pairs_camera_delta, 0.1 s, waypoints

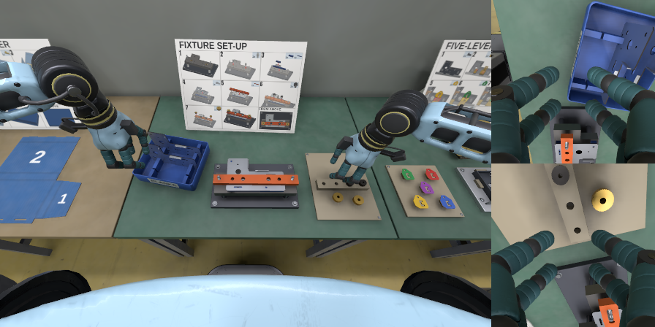R 265 17 557, -10 49 86, -27 82 -50, 33, tips 18 -25 131, 19 25 131, -19 24 131, -19 -24 131. L -271 -16 490, 0 52 85, 0 -85 52, 25, tips 19 20 131, 19 -20 131, -19 -20 131, -19 21 131. Base. Head 0 58. Camera 586, 0 -53 -85

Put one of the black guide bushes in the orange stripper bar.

R: position x=+42 y=+9 z=+19 rotation rx=+0.1 ry=+0.4 rz=-0.2 grip=-1 thumb thumb_x=+0 thumb_y=+1 thumb_z=+0 index index_x=+0 index_y=-1 index_z=+0 middle middle_x=+0 middle_y=-1 middle_z=+0 ring ring_x=+0 ring_y=+0 ring_z=+0 | L: position x=+0 y=+0 z=+0 grip=+1 index index_x=+0 index_y=-1 index_z=+0 middle middle_x=+0 middle_y=+0 middle_z=+0 ring ring_x=+0 ring_y=+0 ring_z=+0 | base forward=+0 left=+0 turn_left=+0.0 | head pan=+0.2 tilt=-0.1
